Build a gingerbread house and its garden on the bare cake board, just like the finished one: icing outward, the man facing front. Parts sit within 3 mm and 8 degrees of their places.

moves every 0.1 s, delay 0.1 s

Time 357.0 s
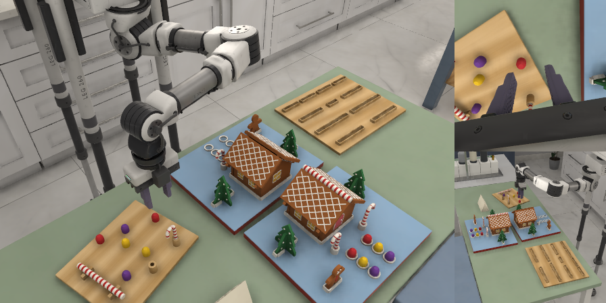C542 R460673404501600500575500567042e510615479

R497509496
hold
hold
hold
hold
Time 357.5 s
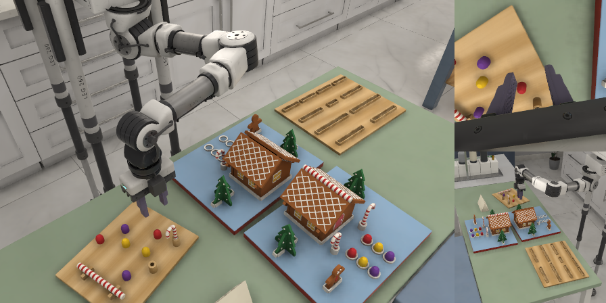C542 R459675403501600499575500567042e509616478

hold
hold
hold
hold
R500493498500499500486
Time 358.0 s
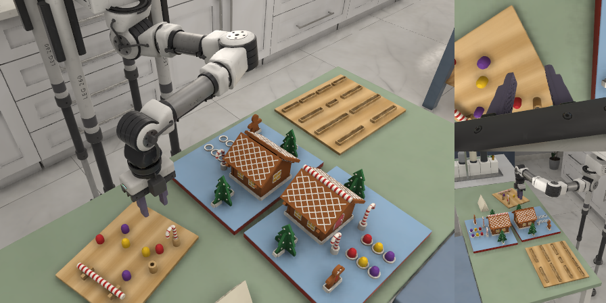C542 R459675403500600499575500567042e509616478

R501487493500495500500
R503488479500483500500
R507495466501471500500
R508501459501465500500
R508504460500465500500
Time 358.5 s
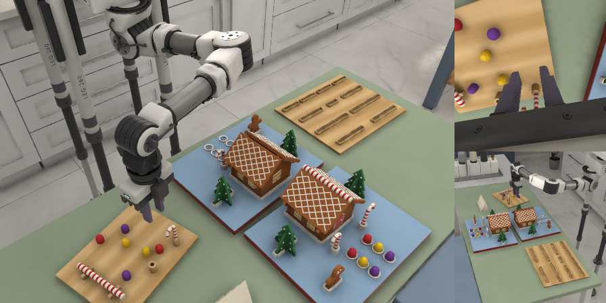C542 R461671391500600501548499588028e504614470

R507505468499473500500
R505507478499482500500
R503507489499491500500
R501506496
hold
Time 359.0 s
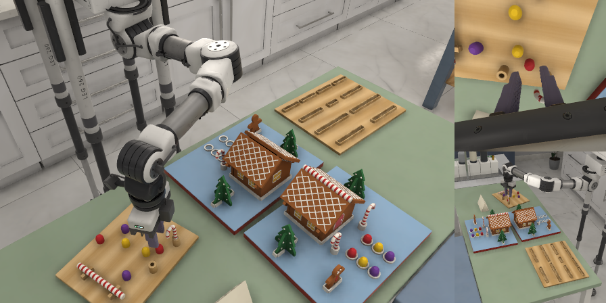C542 R463674381500600500521500598028e499616464

R500502500500500500500
hold
hold
R500506499
R500513499499499500500
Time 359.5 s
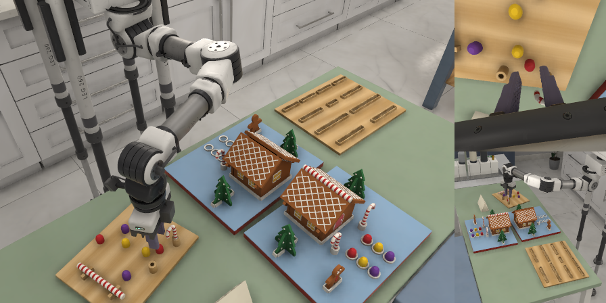C542 R463675381500600500520500598028e499616464

R500519499
R501519500
R501515500
R500510500
R500505500
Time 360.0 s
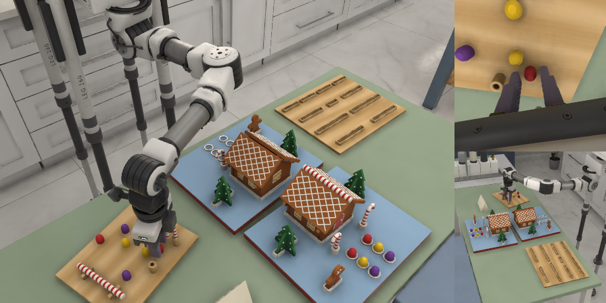C542 R464683381500600499520501598028e499620464

hold
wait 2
R500500499500500500472
hold
R500500500
hold
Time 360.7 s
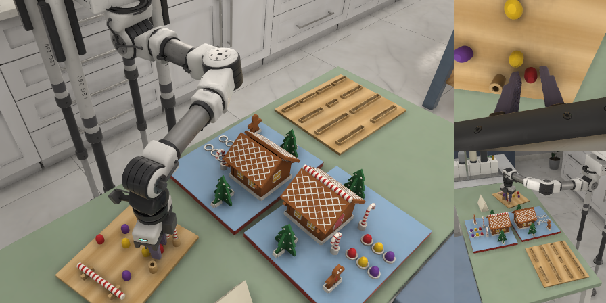C542 R464684381500600499520501598028e499621464

hold
hold
hold
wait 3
R499489500
R499476501
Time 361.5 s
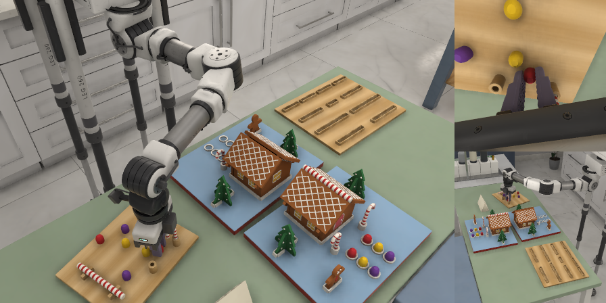C542 R464684381500600499520501598016e499620464

R500457501
R502445501
R506437505500502500500
R510440514501504500500
R518460532501507500500
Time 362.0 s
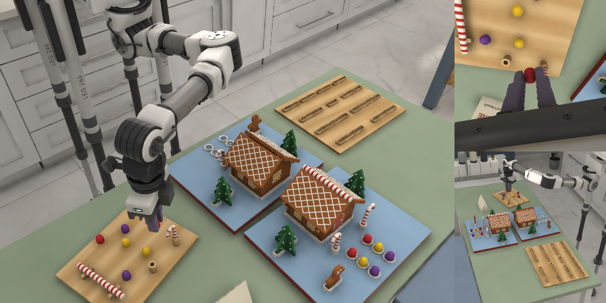C542 R465659383500600499521501598016e498610466

R525482548501510500500
R531500558500512500500
R534506560500513500500
R535508560501514500500
R536507560501514500500
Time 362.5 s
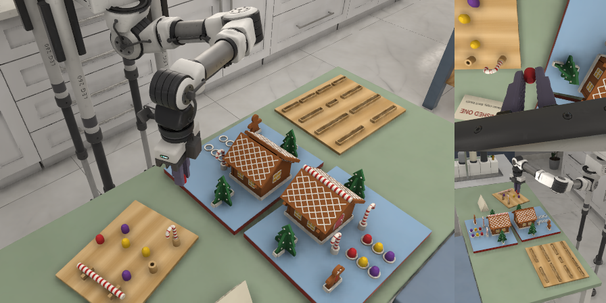C542 R481653411500600498542501591016e515606494

R535508560501514500500
R534509560501513500500
R533510560501513500500
R532510560501513500500
R532509560501514501500
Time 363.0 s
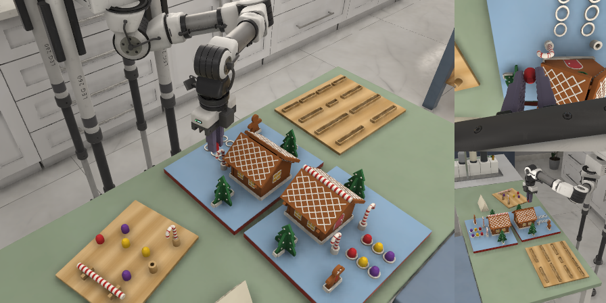C542 R498657441501600499561501579016e522612527

R531511558501513501500
R526527549501511500500
R518543536500508500500
R509547519
R504539507
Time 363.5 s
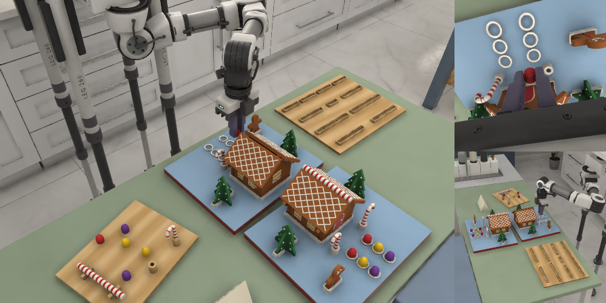C542 R509672462499600499574501568016e520624551

R501525501
R500514500
hold
R500501500
hold
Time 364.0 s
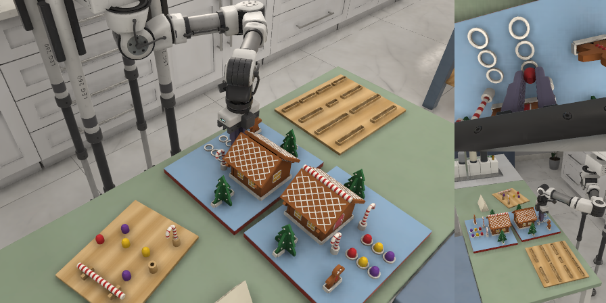C542 R509679462500600499574501568016e520627552

hold
R500501500
R499503501501501500500
R498504502
R499505501
R500506500
R500506500
